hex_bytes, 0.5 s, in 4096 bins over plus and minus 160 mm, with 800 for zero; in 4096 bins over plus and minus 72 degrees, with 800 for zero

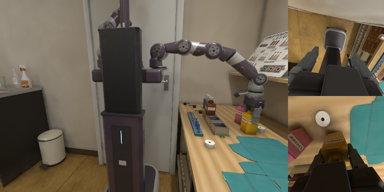R 608 302 713, 0 100 0, -11 0 -99, 62. L -60 93 1188, 0 100 0, 98 0 -19, 94. Base. Camera 394, 0 23 97, 100 1 0

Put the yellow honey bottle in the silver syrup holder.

57368E5E27FE7FF827920800800800800800800000800800800
